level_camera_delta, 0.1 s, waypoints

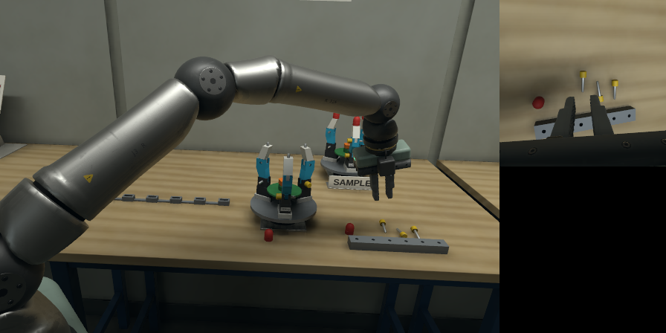R 315 362 768, 24 96 16, 97 -23 -3, 19. Base. Camera 465, 1 37 93, 100 -3 0

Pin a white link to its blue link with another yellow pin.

R575552503507499489500 B500500500
